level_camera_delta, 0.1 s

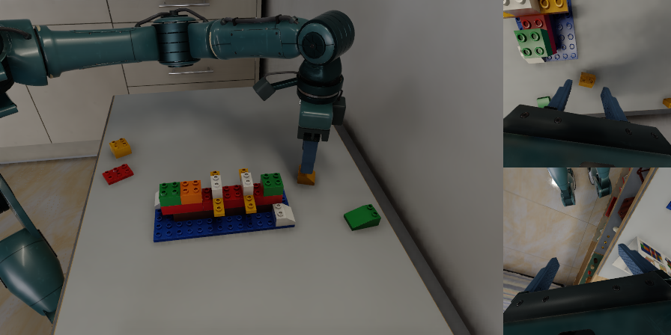R -391 178 102, 0 100 0, 73 0 68, 110. L 106 397 487, 0 100 0, 16 0 99, 54. Base. Camera 463, 1 66 75, 100 -2 0

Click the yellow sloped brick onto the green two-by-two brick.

R500500500 L499503499500500500500 B500500500
